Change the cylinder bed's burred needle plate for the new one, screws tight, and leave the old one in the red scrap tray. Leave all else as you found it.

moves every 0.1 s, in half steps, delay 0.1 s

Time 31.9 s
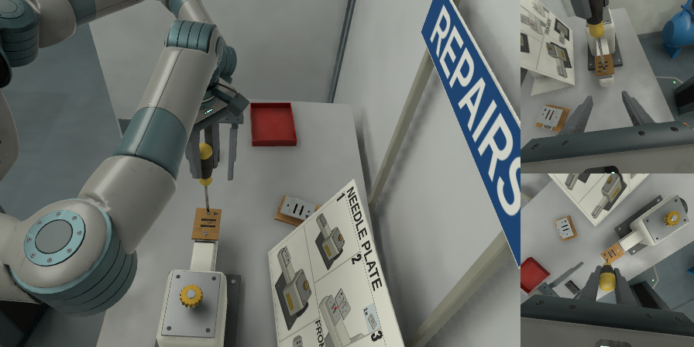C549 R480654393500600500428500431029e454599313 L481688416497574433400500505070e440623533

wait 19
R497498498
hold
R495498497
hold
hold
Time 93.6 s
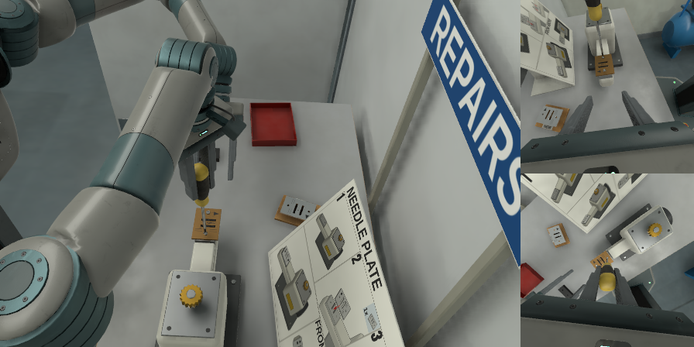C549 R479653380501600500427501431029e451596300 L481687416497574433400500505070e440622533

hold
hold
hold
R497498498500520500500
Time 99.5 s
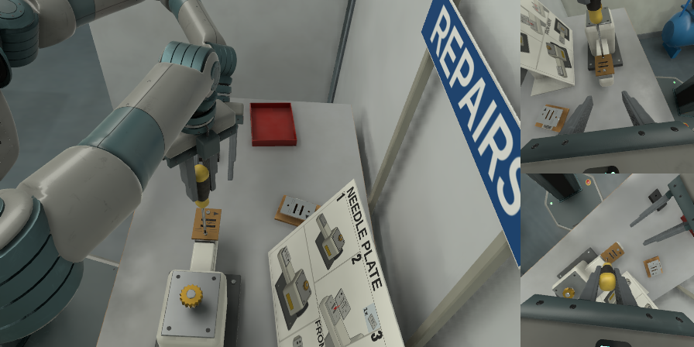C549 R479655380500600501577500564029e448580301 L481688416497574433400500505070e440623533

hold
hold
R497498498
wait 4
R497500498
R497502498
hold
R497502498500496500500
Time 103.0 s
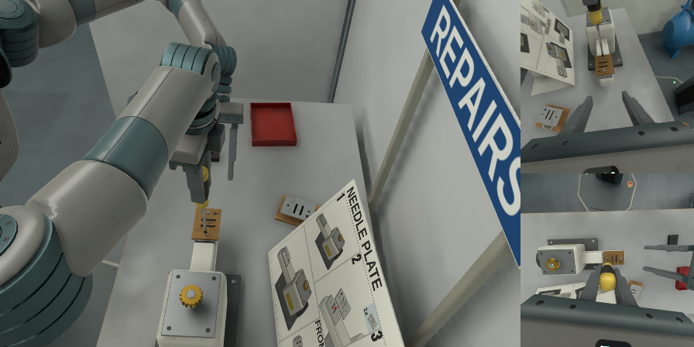C549 R479655380500600501521499598029e449585300 L481687416497574433400500505070e440623533

R497502501498480499500
R497502501498478499500
R497502501498478499500
R498502499500482500500
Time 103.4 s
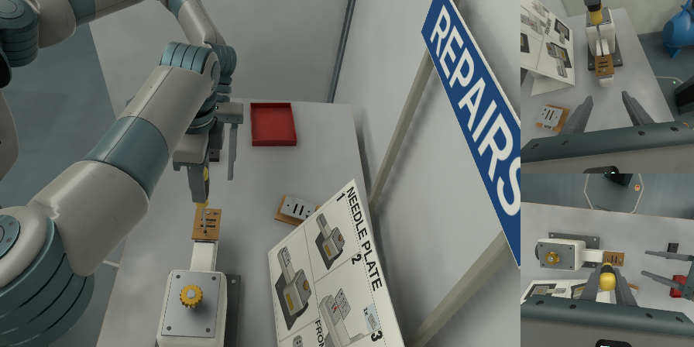C549 R479655380500600500508500600029e449585300 L481687416497574433400500505070e440623533

R498502499500486500500
R498502499500490500500
R498500499500492500500
R498500499500492500500
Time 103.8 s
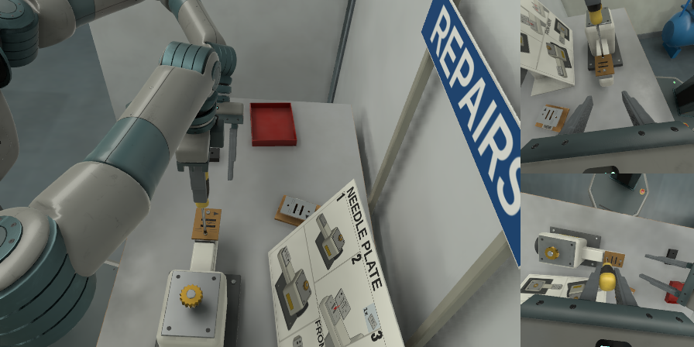C549 R479655380500600500500500600029e449586300 L481687416497574433400500505070e440623533

hold
R495502497501494498500
R495502497501494498500
R498500499500492500500
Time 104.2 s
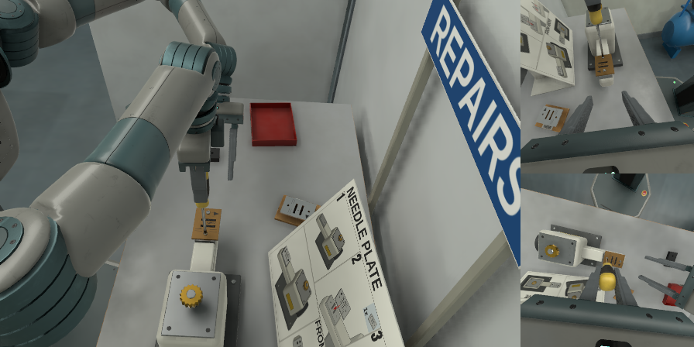C549 R479655380500600500496500600029e449586300 L481688416497574433400500505070e440623533

R498500499500492500500
R498502499500492500500
R498502499500494500500
R498500499500492500500
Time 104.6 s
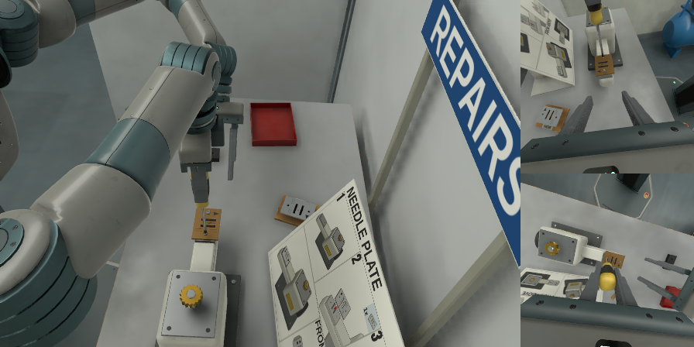C549 R479655380500600500492500600029e449587300 L481688416497574433400500505070e440623533

R498500499500486500500
R498500499500482500500
R498502499500480500500
R495502497501480498500
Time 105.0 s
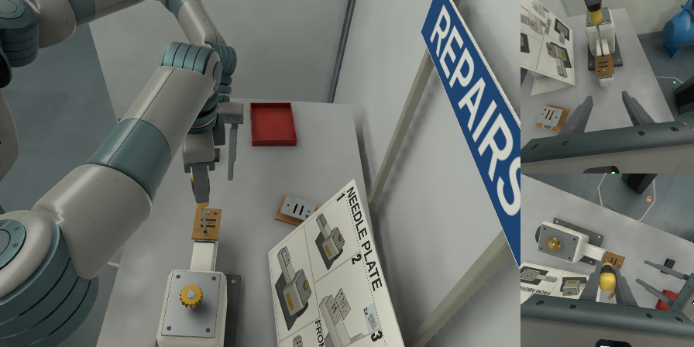C549 R479655380499600500484500599029e450587300 L481688416497574433400500505070e440623533

R497502498501480498500
R498500499500480500500
R498500499500480500500
R498502499500480500500
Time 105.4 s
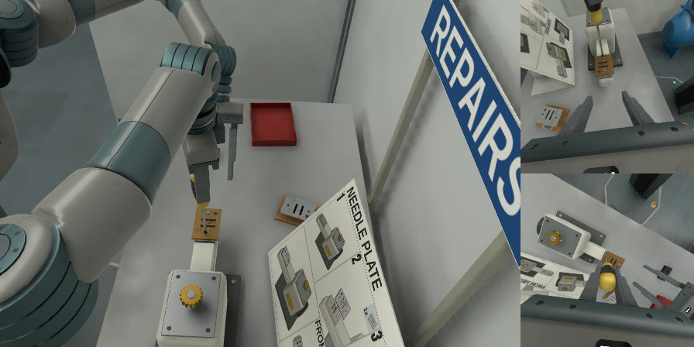C549 R479655380500600501473499596029e450588300 L481687416497574433400500505070e440623533

R498502499500480500500
R498502499500480500500
R497502498501480498500
R496502499499480497500
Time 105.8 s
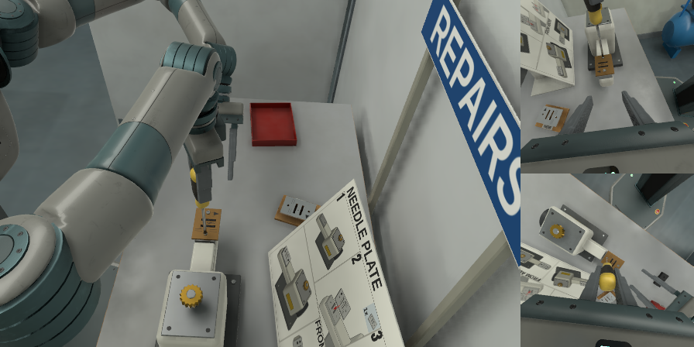C549 R479655380499600500461499592029e450589300 L481687416497574433400500505070e440623533

R497502498501480498500
R498500499500480500500
R498500499500480500500
R498502499500480500500
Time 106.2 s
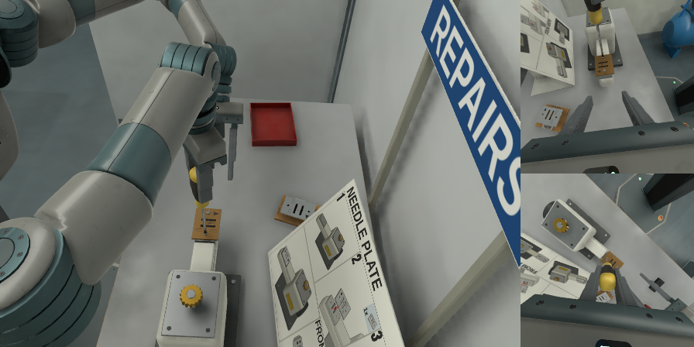C549 R479655380500600500451499587029e450589300 L481687416497574433400500505070e440623533

R498502499500478500500
R498500499500478500500
R497500498501480498500
R497502498501480498500
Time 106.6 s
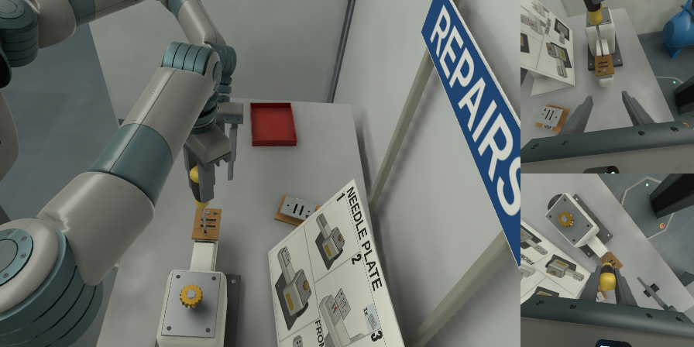C549 R479655380499600500441499580029e450590300 L481687416497574433400500505070e440623533

R497502498501480498500
R497502501498480499500
R497500501498480499500
R498502499500480500500
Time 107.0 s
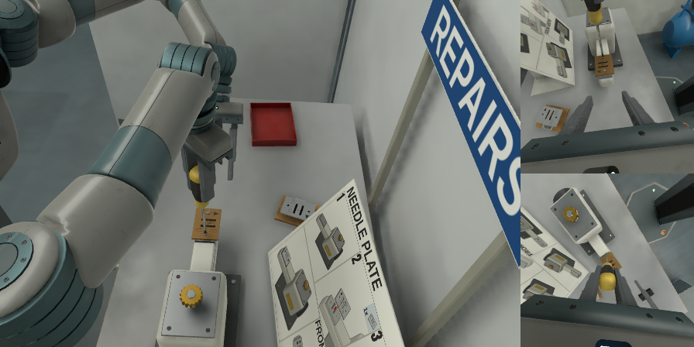C549 R479655380500600500430500572029e450590300 L481687416497574433400500505070e440623533

R498502499500480500500
R498500499500480500500
R498502499500480500500
R497502498501480498500
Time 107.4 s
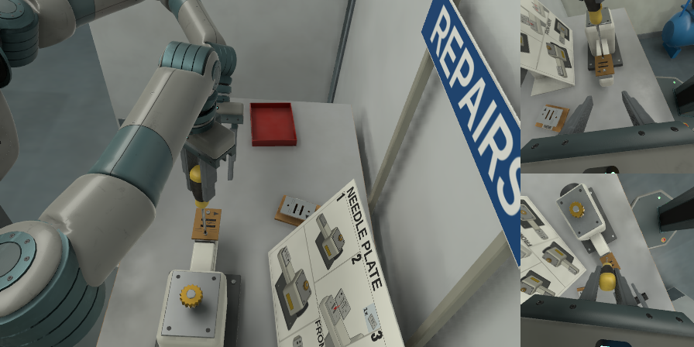C549 R479655380500600500422500563029e450591300 L481687416497574433400500505070e440623533

R497500498501480498500
R497502498501478498500
R498502499500478500500
R498500499500480500500
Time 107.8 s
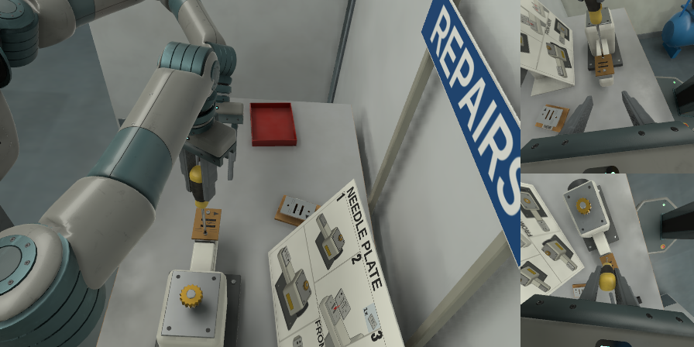C549 R479655380500600500415500553029e450592300 L481687416497574433400500505070e440623533

R498502499500480500500
R498502499500480500500
R498500499500480500500
R498500499500480500500
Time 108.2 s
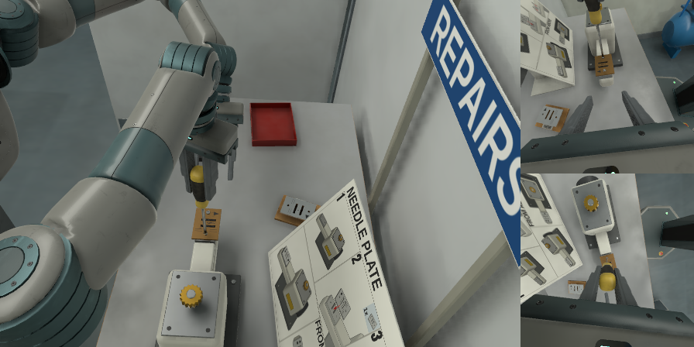C549 R479655380500600500409500542029e451592300 L481687416497574433400500505070e440623533

R497502498501480498500
R497502498501480498500
R497502498501480498500
R498500499500480500500
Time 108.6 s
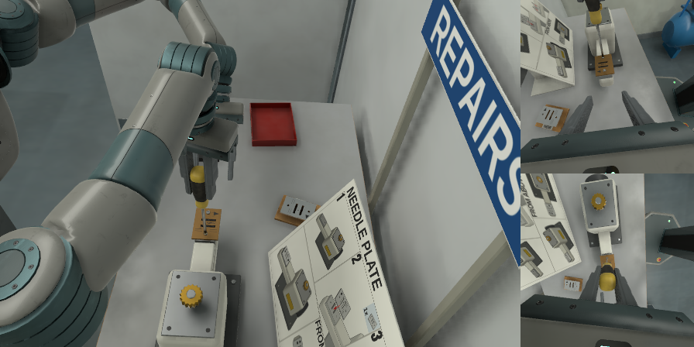C549 R479655380500600500405500531029e451593300 L481687416497574433400500505070e440623533

R498500499500480500500
R498502499500480500500
R498502499500478500500
R497502498501478498500
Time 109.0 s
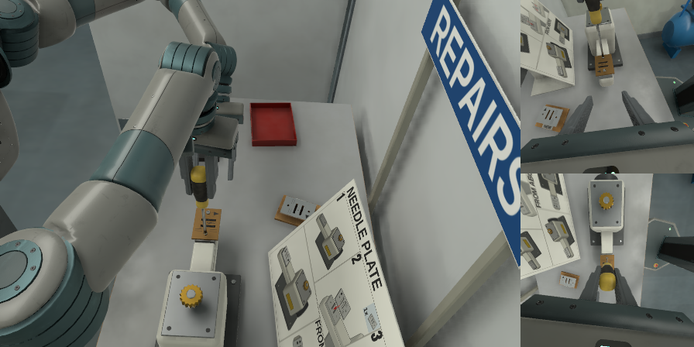C549 R479655380500600500402500521029e451593300 L481688416497574433400500505070e440623533

R497500498501480498500
R498500499500480500500
R498502499500480500500
R498502499500480500500
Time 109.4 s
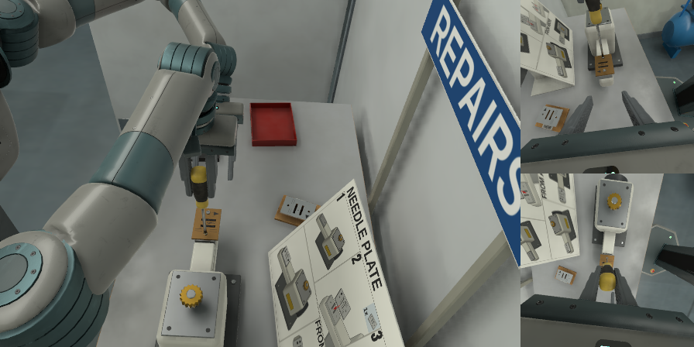C549 R479655380500600500400500507029e451594300 L481687416497574433400500505070e440623533

R496502499499480497500
R497500498501480498500
R498502499500480500500
R498502499500480500500
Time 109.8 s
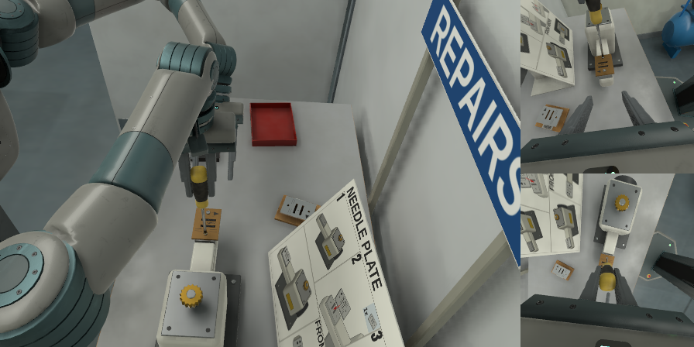C549 R479655380500600500400500495029e451594300 L481687416497574433400500505070e440623533

R498502499500480500500
R498500499500478500500
R498502499500478500500
R498502499500480500500
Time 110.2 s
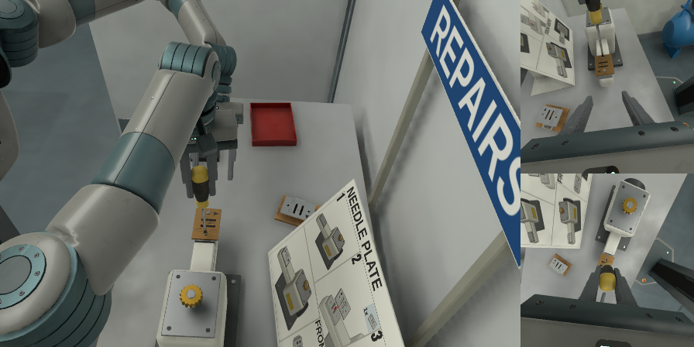C549 R480655380500600500402500482029e451595300 L481687416497574433400500505070e440623533

R497502498501480498500
R497500498501480498500
R497500498501480498500
R498502499500480500500
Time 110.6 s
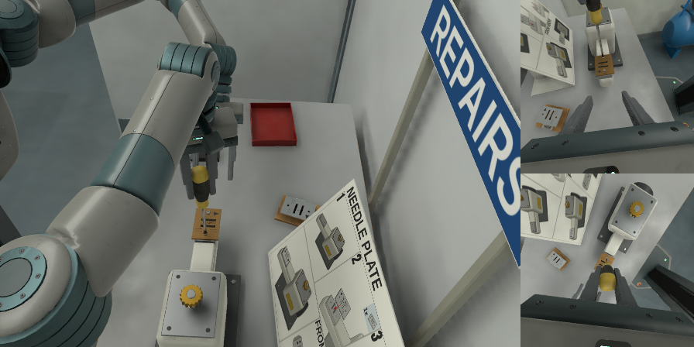C549 R479655380500600500404500470029e451595300 L481687416497574433400500505070e440623533

R498502499500480500500
R498500499500480500500
R500500500500480500500
R500500500500480500500
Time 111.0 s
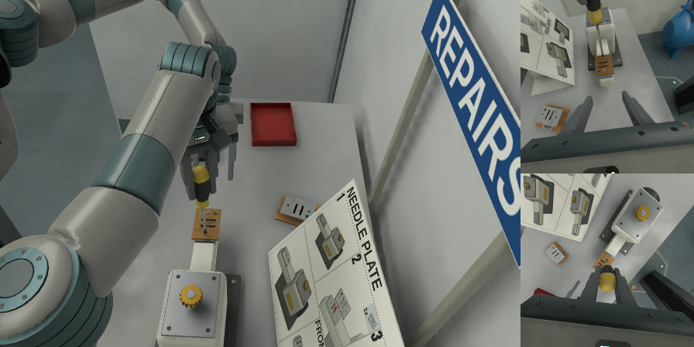C549 R480655380500600500408500460029e451596300 L481687416497574433400500505070e440623533

R496502499499480497500
R496500499499480497500
R497500498501480498500
R498502499500480500500
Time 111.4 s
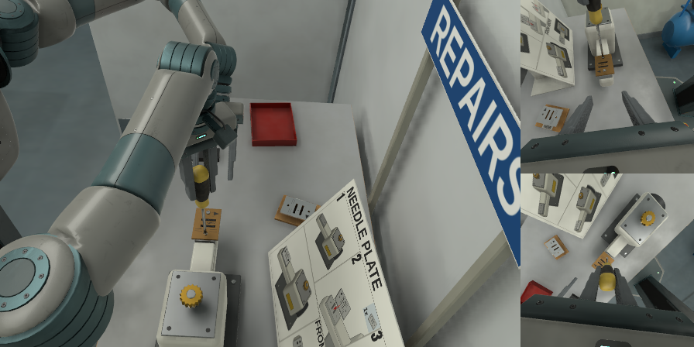C549 R479655380500600500414500448029e451596300 L481687416497574433400500505070e440623533

R498502499500480500500
R500500500500478500500
R497500498501478498500
R497502498501480498500
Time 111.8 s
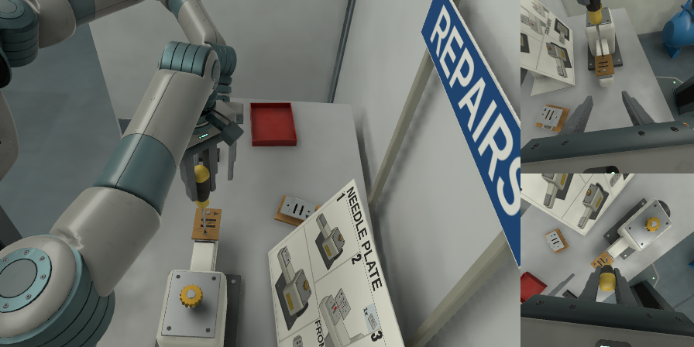C549 R480655380500600500422500438029e451597300 L481687416497574433400500505070e440623533

R497502498501480498500
R498502499500480500500
R498500499500480500500
R498500499500484500500
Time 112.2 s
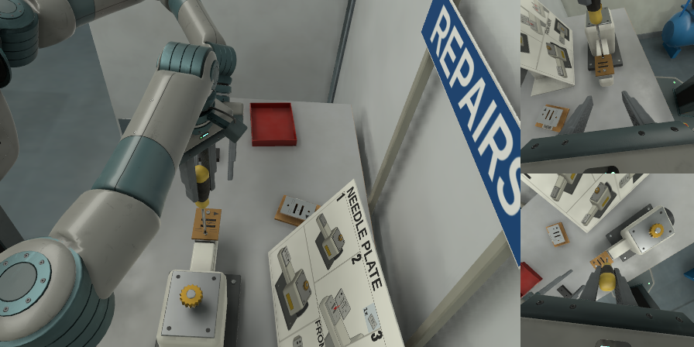C549 R479655380501600500429500430029e451597300 L481687416497574433400500505070e440623533

hold
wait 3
R497496498
R497494498
R497492498
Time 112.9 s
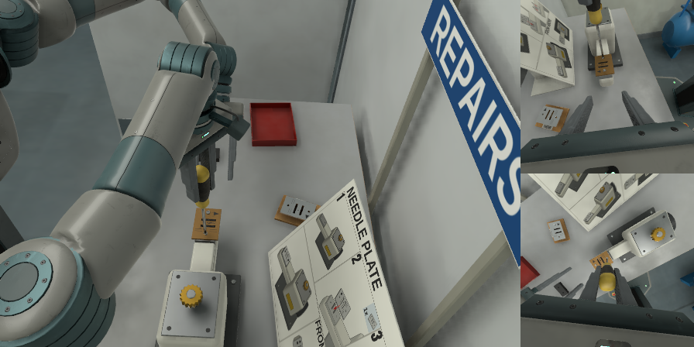C549 R480655380500600500434500425029e452597300 L481687416497574433400500505070e440623533

R497490498
hold
R497494498
hold
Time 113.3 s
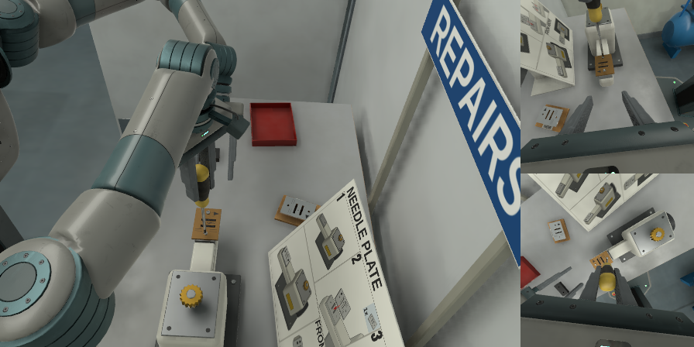C549 R479654380500600500434500425029e451597300 L481687416497574433400500505070e440623533

hold
R498498499500520500500
R498498499500554500500
R497498501500586500500
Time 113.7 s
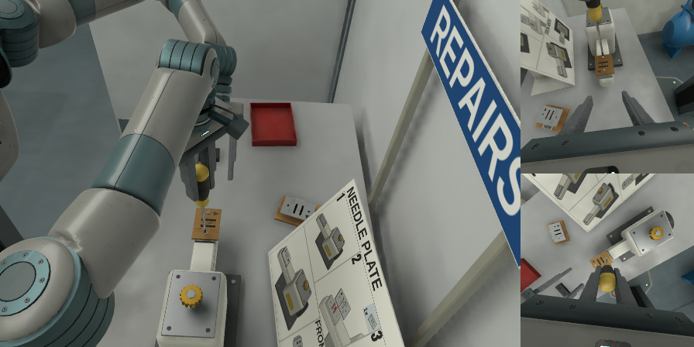C549 R479654380500600500429500430029e451597300 L481687416497574433400500505070e440623533

R497496501500602500500
R497496501500606500500
R497496501500608500500
R497498498500608500500
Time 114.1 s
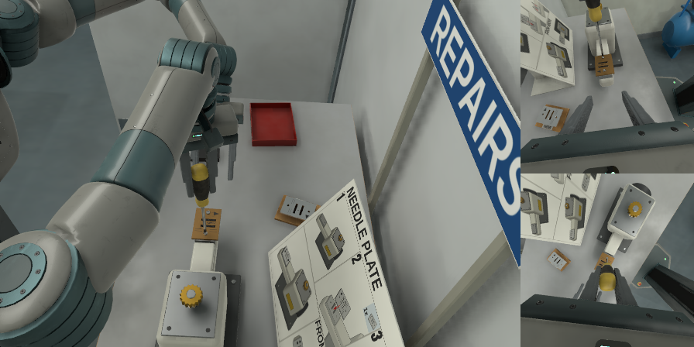C549 R479654380500600500404500473029e451595300 L481688416497574433400500505070e440623533

R495498497501610498500
R495498497501610498500
R496496495503610499500
R498496499502608501500
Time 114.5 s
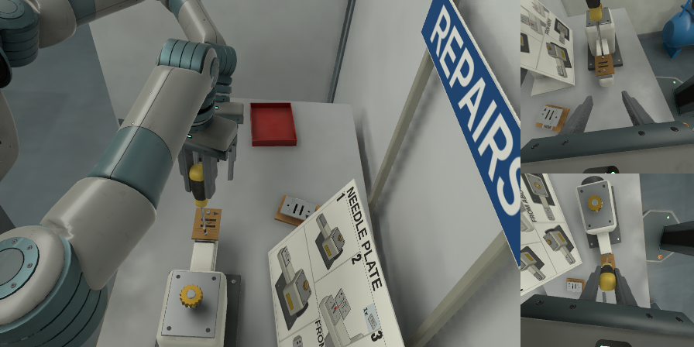C549 R479654380500600500407500537029e451592300 L481688416497574433400500505070e440623533

R498498499502608501500
R497498501500610500500
R498498499500610500500
R498496499500610500500e496474507
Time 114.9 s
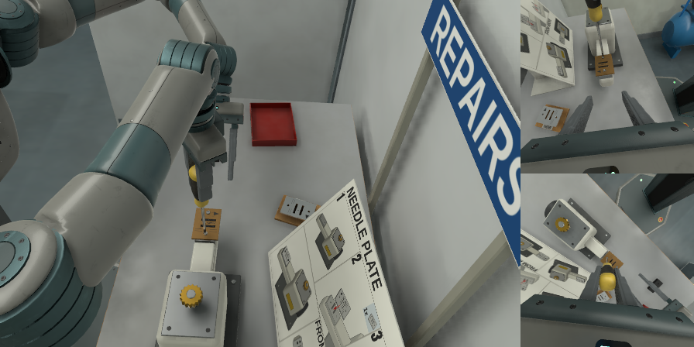C549 R479654380500600501449499586029e450590300 L481688416497574433400500505070e440623533

R497498501500610500500
R496498499500590500500
R497498501500554500500
hold
